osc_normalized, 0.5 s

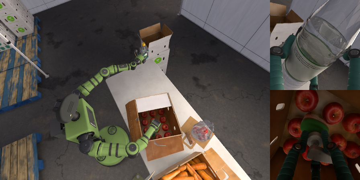R 560 -225 169, -9 0 -100, -70 71 6, 30. L 814 471 460, 85 52 -9, 33 -38 86, 81. Camera 410 -477 1455, 11 50 -86, 92 -37 -10

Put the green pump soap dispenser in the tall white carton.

[0.000, 0.000, -0.075, -0.011, -0.005, 0.001, 1.00, 0.000, 0.000, 0.000, 0.000, 0.000, 0.000, -0.41]
